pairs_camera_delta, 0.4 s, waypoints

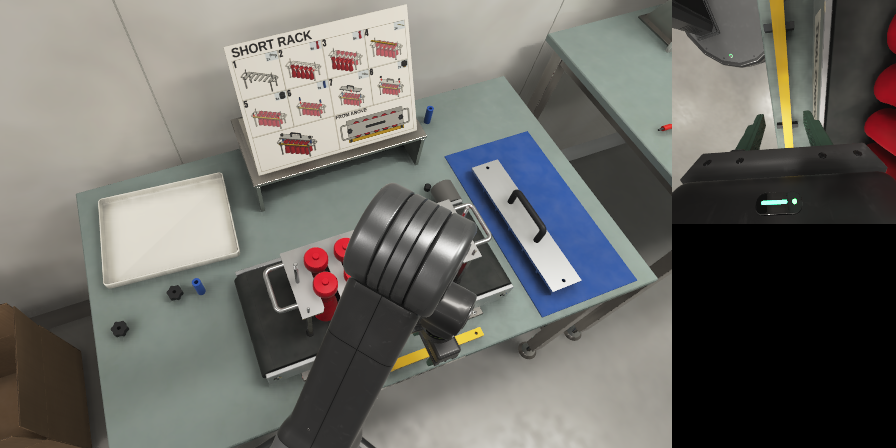R 182 248 991, -1 51 86, -35 -81 47, 55. Base. Camera 1082, 1 -50 -87

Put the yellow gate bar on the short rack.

position x=-2 y=+38 z=+68 rotation rx=+0.1 ry=+0.1 rz=-0.1 grip=-17 | base forward=+0 left=+0 turn_left=+0.0
